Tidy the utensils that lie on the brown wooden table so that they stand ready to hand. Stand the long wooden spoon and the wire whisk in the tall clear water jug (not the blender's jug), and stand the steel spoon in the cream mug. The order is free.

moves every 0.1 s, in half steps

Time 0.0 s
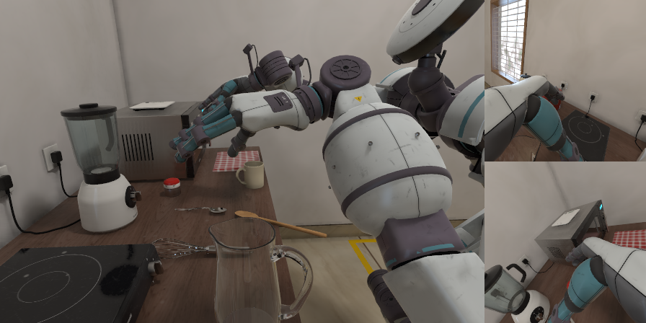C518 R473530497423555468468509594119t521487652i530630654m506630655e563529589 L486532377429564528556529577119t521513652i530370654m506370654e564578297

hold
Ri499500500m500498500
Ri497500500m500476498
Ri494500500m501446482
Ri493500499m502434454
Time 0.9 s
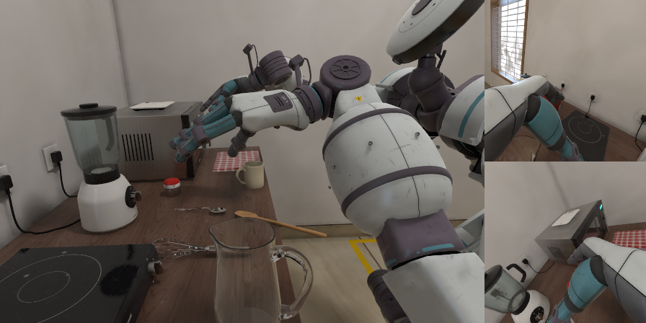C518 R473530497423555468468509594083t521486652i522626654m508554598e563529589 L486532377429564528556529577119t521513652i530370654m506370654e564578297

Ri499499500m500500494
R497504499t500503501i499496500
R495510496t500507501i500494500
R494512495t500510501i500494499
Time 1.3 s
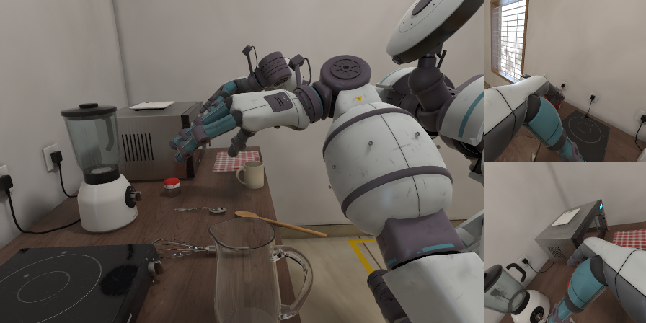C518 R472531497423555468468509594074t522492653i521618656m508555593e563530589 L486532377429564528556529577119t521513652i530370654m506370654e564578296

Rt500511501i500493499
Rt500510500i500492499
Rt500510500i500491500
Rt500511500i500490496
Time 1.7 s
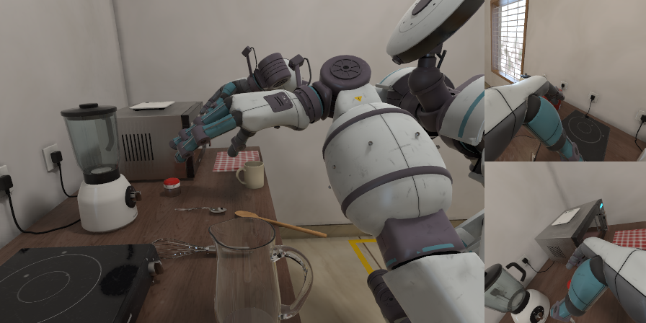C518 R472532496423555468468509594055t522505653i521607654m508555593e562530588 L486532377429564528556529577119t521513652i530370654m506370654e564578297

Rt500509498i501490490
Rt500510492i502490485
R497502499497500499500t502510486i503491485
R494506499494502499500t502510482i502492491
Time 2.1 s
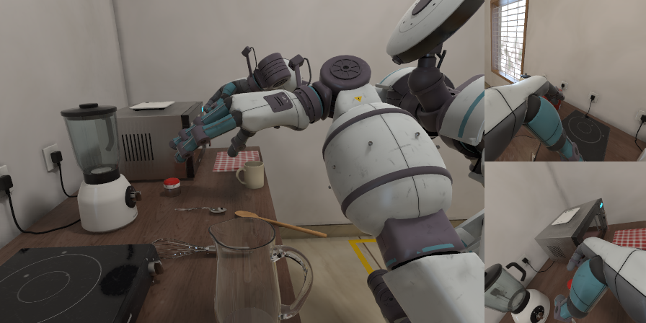C518 R471532496423555468468510594034t523519643i524592637m508555593e562530588 L486532377429564528556529577119t521513652i530370654m506370654e564578297

R492512496489504498500t502507487i502491496e497500499
R489518495483506497500t500508493i500497499e497494495
R487522495479508495500t500509499i500496500e497498499
R485524493475510495500t500501501i500498499e497500499
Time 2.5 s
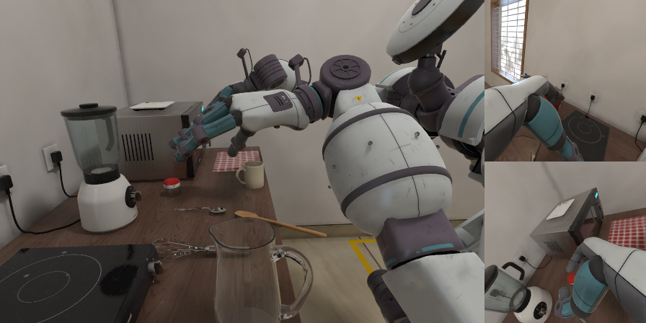C518 R469535495423553465473522594020t524529633i525586635m508555593e562530588 L486532377429564528556529577119t521513652i530370654m506370654e564577297

R484532491471512493500t501504500i502491497m500499497e494498495
R482534491467514491500t500497499i500499500m500499500e494496495
R480538492463516489500t500501499m500500501e494498495
R480542492459520489500i500502501e494500495
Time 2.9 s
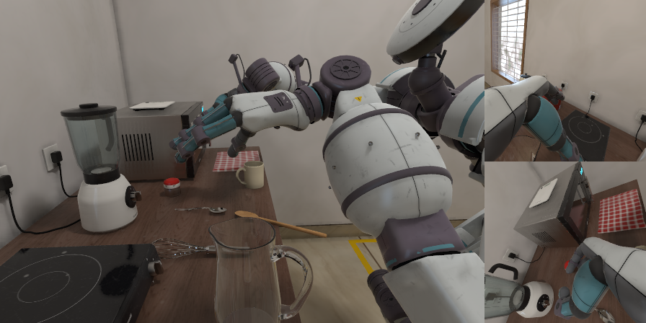C518 R465542493422549461484545588019t524529633i526583635m508554592e560530587 L486532377429564528556529577119t521513652i530370654m506370654e564578297

R480546492456524489500t500508498i501494498m500500498e494498495
R481552494454528486500t500501500i500501500m500500501e493498493
R481554494452532482500t500501500i500500501m500500501e491502494
R482558495450536481500t500499501i499504501e490502492
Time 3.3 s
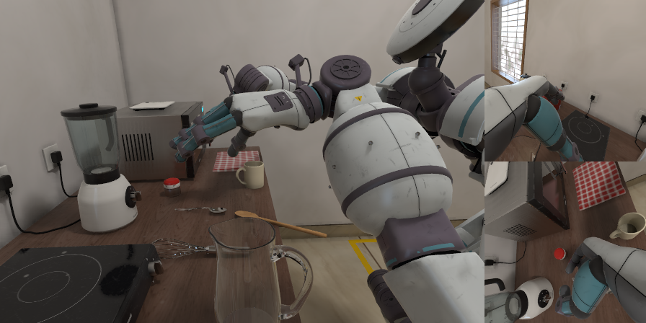C518 R462551492419544462503569572016t524532633i526582635m508554593e559530586 L486532377428564528556529577119t521513652i530370654m506370654e564577296

R485562496449542479500e490498492
R486560497448546477500e494492495
R489562495447548476500e494494495
R492562496449552475500e490500492
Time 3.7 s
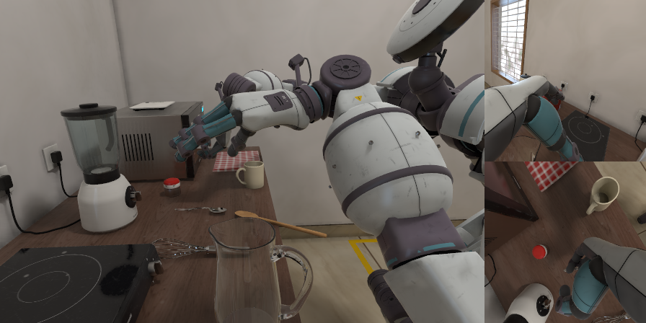C518 R458565492414544474535588532016t524532633i525584635m508554593e557529584 L486532377428564528556529577119t521513652i530370654m506370654e564577296

R495566496449556472500e489502491
R495564496451560471500e489500491
R498558494452562469500e489496491
R503558493454562468500e489500491
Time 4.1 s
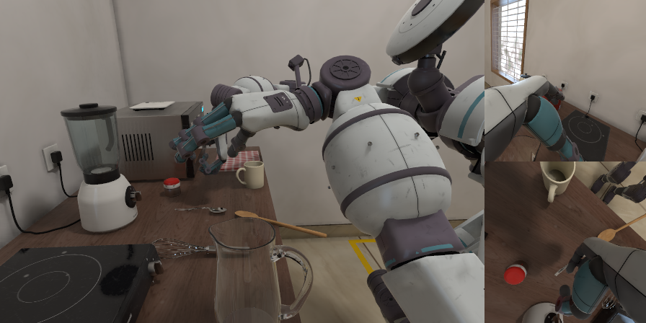C518 R458578491417555494555581482016t524532633i525584635m508554593e555529582 L486532377429564528556529577119t521513652i530370654m506370654e564578297

R504552492456564467500e494496495
R504552492456566464500e493496493
R505546489459566465500e493498493
R505542489462564465500e494500495
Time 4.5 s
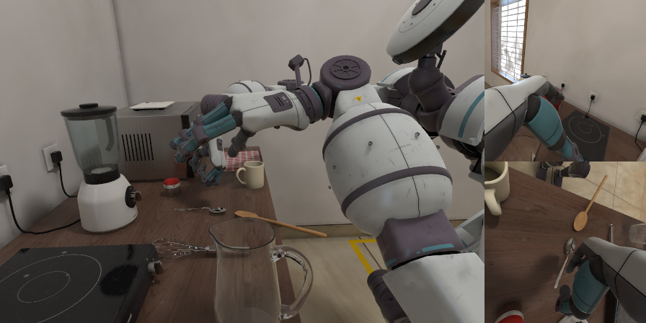C518 R460589490433574510552556436016t524532633i525584635m508554593e553529581 L486532377429564528556529577119t521513652i530370654m506370654e564578297

R504536488465562466500e494500495
R503532486466562465500e494500495
R500526486469560465500e494500495
R498522487470556467500e494502495
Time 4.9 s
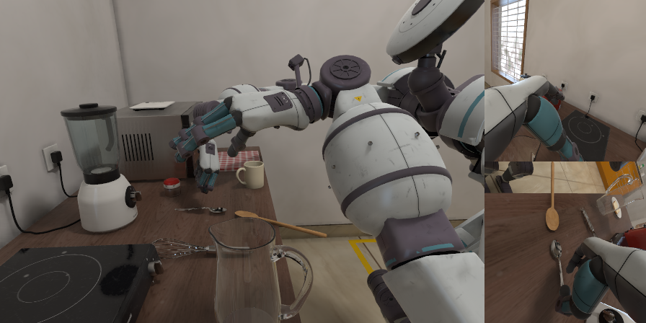C518 R461596487459590515528529408016t524532633i525584635m508554593e551528579 L486532377429564528556529577119t521513652i530370654m506370654e564578297

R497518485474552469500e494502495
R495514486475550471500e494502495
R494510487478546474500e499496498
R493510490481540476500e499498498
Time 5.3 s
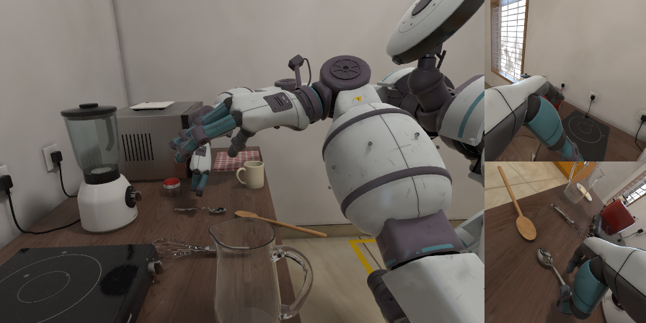C518 R461599484482598510499510401016t524532633i525584635m508554593e550528578 L486532377429564528556529577119t521513652i530370654m506370654e564578297

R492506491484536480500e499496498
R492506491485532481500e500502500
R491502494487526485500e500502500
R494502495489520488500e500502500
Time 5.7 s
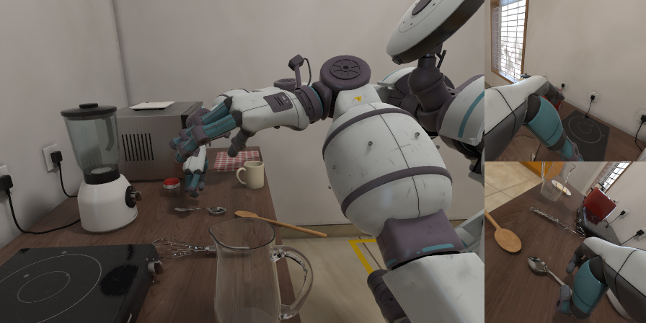C518 R460600483495600504480503402016t524532633i525584635m508554593e549528578 L486532377429564528556529577119t521513652i530370654m506370654e564578297

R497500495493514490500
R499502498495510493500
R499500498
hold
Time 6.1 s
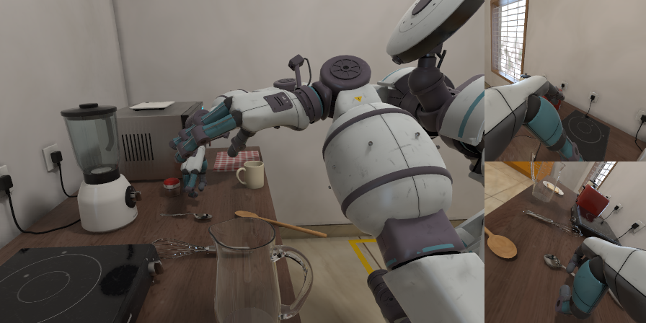C518 R460600482500600500473500404016t524532633i525584635m508554593e549528577 L486532377429564528556529577119t521513652i530370654m506370654e564578297

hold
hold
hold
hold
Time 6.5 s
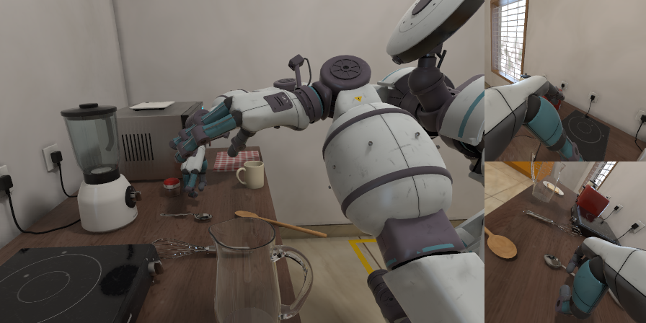C518 R460600482500600500473500404016t524532633i525584635m508554593e549528577 L486532377429564528556529577119t521513652i530370654m506370654e564578297

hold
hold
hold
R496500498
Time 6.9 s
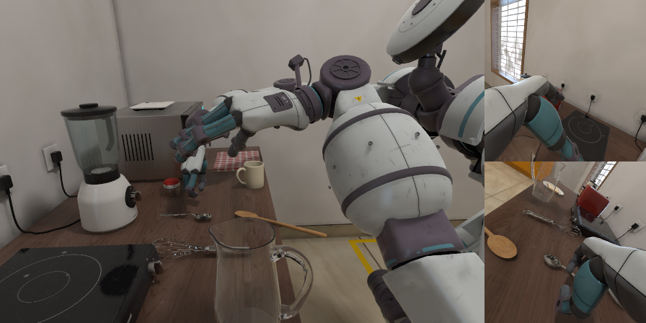C518 R460600482500600500473500404016t524532633i525584635m508554593e549528577 L486532377429564528556529577119t521513652i530370654m506370654e564578297

R485506489
R470512474500502500500
R452520458
R440524451
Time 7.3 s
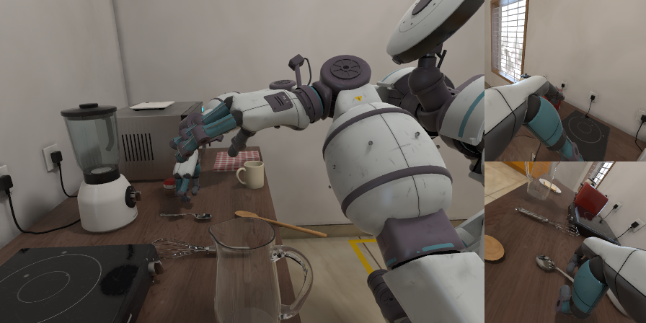C518 R453602476501600500472500404016t524532633i525584635m508554593e544529572 L486532377429564528556529577119t521513652i530370654m506370654e564578297

R442532450499502503500
R451540461
R471546476
R489550491
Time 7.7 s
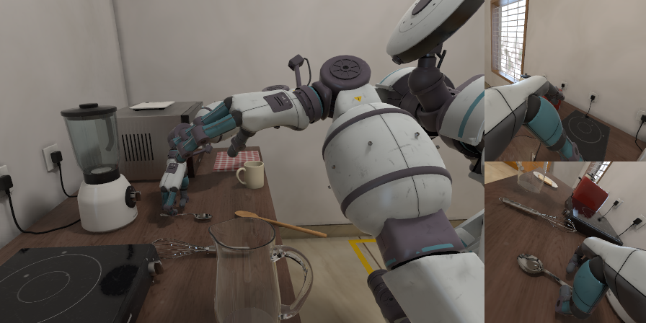C518 R445609470500600500471500404016t524532633i525584635m508554593e536534563 L486532377429564528556529577119t521513652i530370654m506370654e564578297

R498544501
R501532502
R501516502
Ri500500501
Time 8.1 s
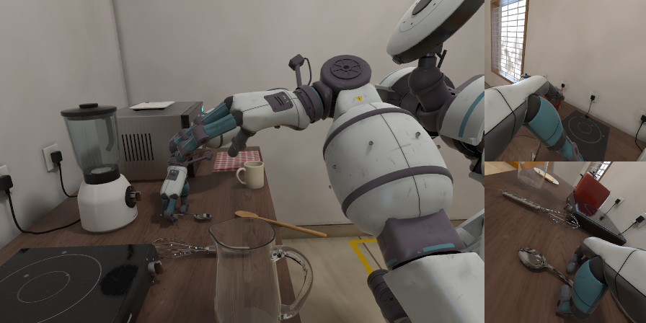C518 R444615469499600500471499404016t524532633i526584634m508554593e536537562 L486532377428564528556529577119t521513652i530370654m506370654e564578296

hold
Ri500501502
hold
R501504502t500503500i500498501
R501496502t500505500i500496501
R501492502502500499500
Ri501495500
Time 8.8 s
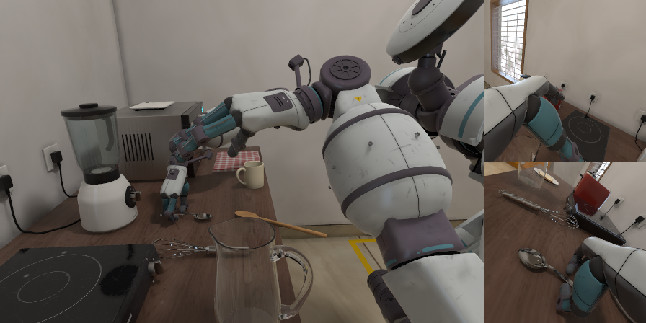C518 R444615470499600500471499404012t524536633i526581635m508554593e536537562 L486532377429564528556529577119t521513652i530370654m506370654e564578297

Ri501495500
Rt500501500i501495500
Rt500502500i500495500
Rt500503500i500495500
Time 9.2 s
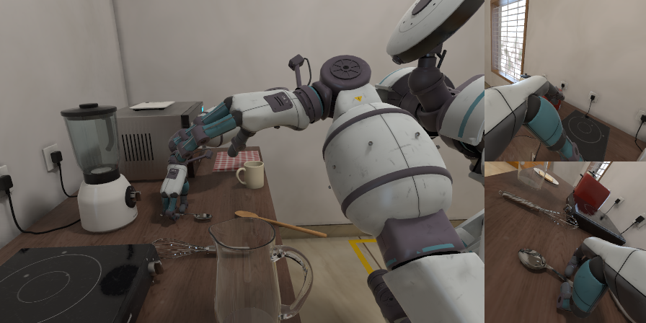C518 R444614470499600500471500404006t524538633i527575635m508554593e536536562 L486532377429564528556529577119t521513652i530370654m506370654e564578297

Rt499503500i500495500
Rt500504500i501495500
Rt500504500i501495500
Rt500504500i500495500
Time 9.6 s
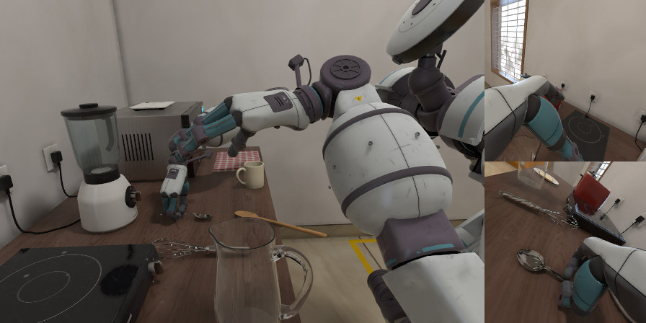C518 R444614470499600500471500404000t524542633i528568636m508554593e536536562 L486532377429564528556529577119t521513652i530370654m506370654e564578297

Rt500504500
Rt500501499i500499499m500500499
Rt501502498i501497498m500500496
hold
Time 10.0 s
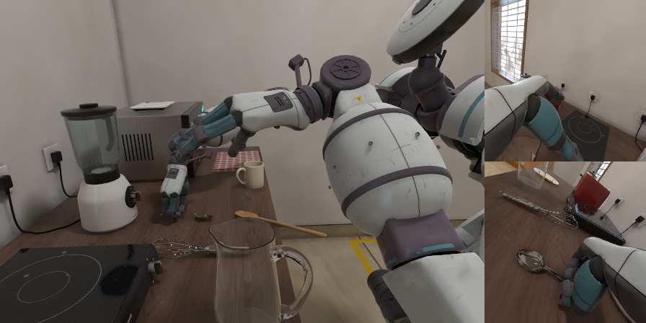C518 R444614470499600500471500404000t524543633i528567635m508554591e536536562 L486532377429564528556529577119t521513652i530370654m506370654e564578297

Rt501504499i501496498m500500496
Rt500504499m500500496
Rm500500496
R500500500m500500496
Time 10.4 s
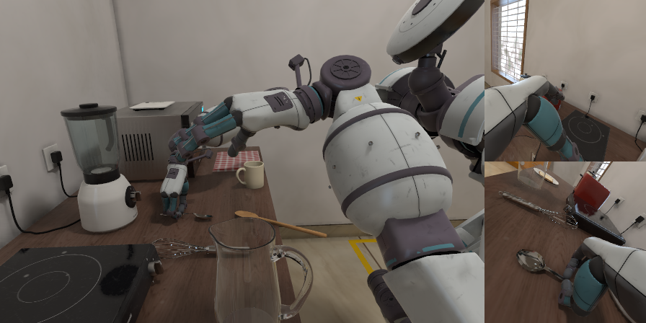C518 R444614470499600500471500404000t524544633i528567635m508555586e536536562 L486532377429564528556529577119t521513652i530370654m506370654e564578297

R500494500m500500496
R500486500e501488502
R499472498m500501497e501480502
R500460500e502476503
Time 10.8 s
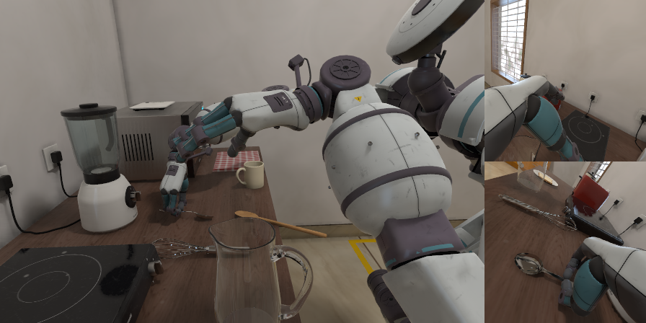C518 R444610469499600500471500404000t524544633i528566635m509555581e536534562 L486532377429564528556529577119t521513652i530370654m506370654e564578297

R507442507501498504500
R518424516500496510500
R533412531498490518500
R548406545497486524500
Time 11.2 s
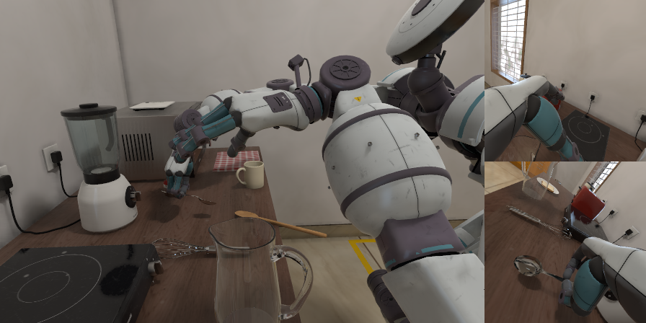C518 R449595474490600499476497403000t524544633i528565635m509556581e541528569 L485532377429564528556529577119t521513652i530370654m506370654e564578297

R556408554498484528500
R561410558497484531500
R563410556498482533500e592482578
R565412560498482533500e597490574
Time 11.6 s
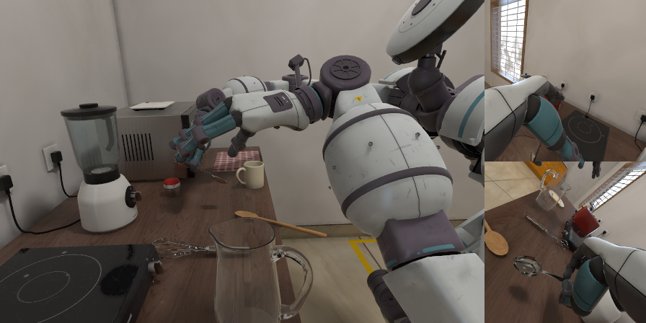C518 R460577484468595496488492401000t524544633i528565635m509556581e558524585 L486532377429564528557529577119t521513652i530370654m506370654e564578296

R565416560497480534500e602500571
R567430566497480534500e607512568
R565442567498480536500e609514561
R567454566498480536500
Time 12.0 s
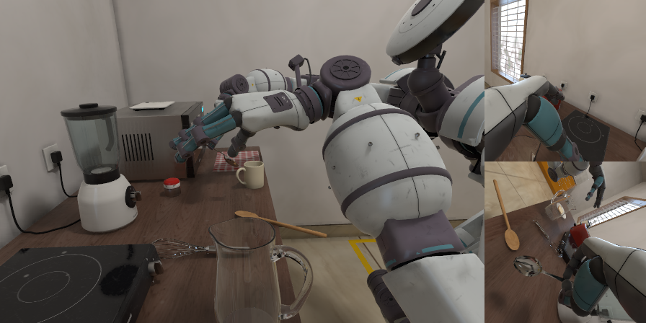C518 R472562497446584489504490401000t524544633i528565635m509556581e580525598 L486532377429564528557529577119t521513652i530370654m506370654e564578297

R567468563498480536500
R567480566498480536500
R565492567498480536500
R565496567496480537500
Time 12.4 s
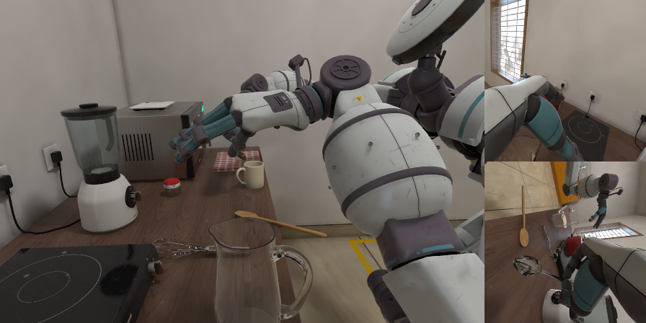C518 R485558509429567480520492402000t524544633i528565635m509556581e604530607 L486532377429564529557529577119t521513652i530370654m506370654e564578297

R565500567496480537500
R564500565498480536500
R560500563497482534500
R555500559497482531500
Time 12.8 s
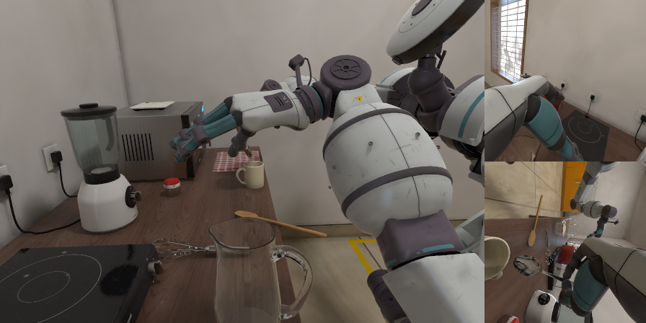C518 R498556521418548469534496406000t524544633i528565635m509556581e628533611 L486532377429564528557529577119t521513652i530370654m506370654e564578297

R542500547498486526500
R528500530500490517500t502504499i500498500
R512502514
R503502505
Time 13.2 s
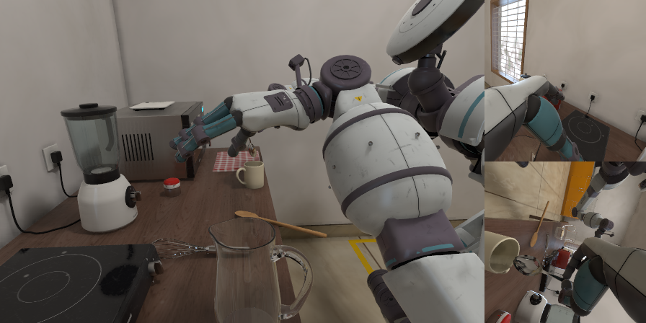C518 R503556526415539464539500408000t524545634i528565635m509556581e640534610 L486532377429564528556529577119t521513652i530370654m506370654e564578297

R498500501500500500500
hold
R500500500
hold
R502512499499500498500
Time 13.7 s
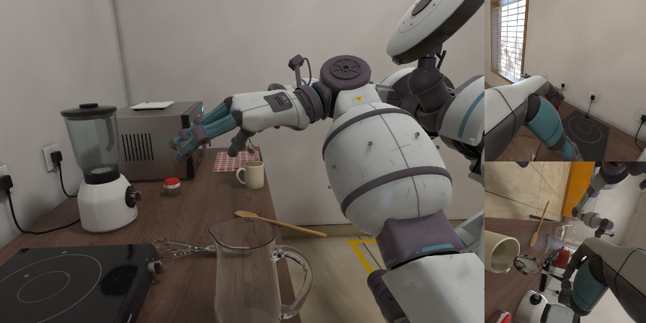C518 R503556526415539464539500408000t524545634i528565635m509556581e640534610 L486532377429564528556529577119t521513652i530370654m506370654e564578297

R503532498497500495500
R503554498494502492500
R500568500494502492500e496508501 Le502500499
R498576501e493510500
